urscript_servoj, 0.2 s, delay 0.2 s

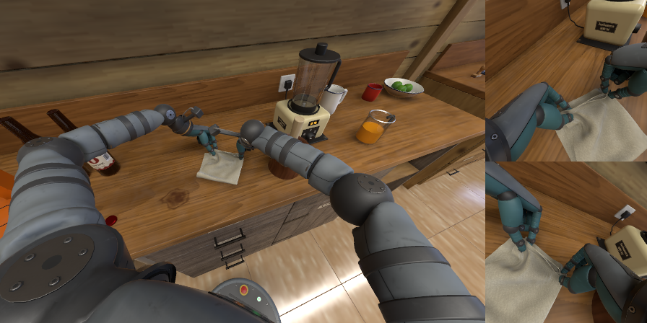R joints 83 -18 -94 49 -120 57 -122, 504 221 34, -7 10 -99, 93 36 -3, 0, tips 15 37 124, 16 55 126, 6 44 68, -10 41 59, -21 40 53. L joints 71 73 -82 82 106 -49 16, 482 330 27, -15 -47 -87, -97 -8 21, 0, tips 15 -39 125, 19 -53 126, 6 -45 63, -10 -43 56, -22 -42 51. Torso joints 733. Camera 126 37 490, 59 28 -76, 43 -90 0
servoj([1.4412, -0.3208, -1.6472, 0.8590, -2.0873, 0.9867, -2.1224]) # right
rq_move(255) # right
set_thumb([0.015, 0.037, 0.124]) # right
set_index([0.016, 0.055, 0.126]) # right
set_middle([0.006, 0.044, 0.068]) # right
set_ring([-0.010, 0.041, 0.059]) # right
set_little([-0.021, 0.040, 0.053]) # right
servoj([1.2367, 1.2825, -1.4291, 1.4245, 1.8464, -0.8500, 0.2736]) # left
rq_move(255) # left
set_thumb([0.015, -0.039, 0.125]) # left
set_index([0.019, -0.053, 0.126]) # left
set_middle([0.006, -0.045, 0.063]) # left
set_ring([-0.010, -0.043, 0.056]) # left
set_little([-0.022, -0.042, 0.051]) # left
set_torso([0.733])

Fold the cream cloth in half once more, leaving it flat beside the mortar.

servoj([1.4356, -0.3323, -1.6603, 0.8299, -2.1205, 0.9402, -2.1122]) # right
rq_move(220) # right
set_thumb([0.015, 0.027, 0.124]) # right
set_index([0.015, 0.067, 0.125]) # right
set_middle([0.006, 0.044, 0.075]) # right
set_ring([-0.010, 0.041, 0.064]) # right
set_little([-0.021, 0.039, 0.060]) # right
servoj([1.2368, 1.2826, -1.4289, 1.4242, 1.8474, -0.8505, 0.2727]) # left
set_thumb([0.016, -0.054, 0.120]) # left
set_index([0.019, -0.038, 0.120]) # left
set_ring([-0.010, -0.043, 0.055]) # left
set_little([-0.021, -0.042, 0.051]) # left
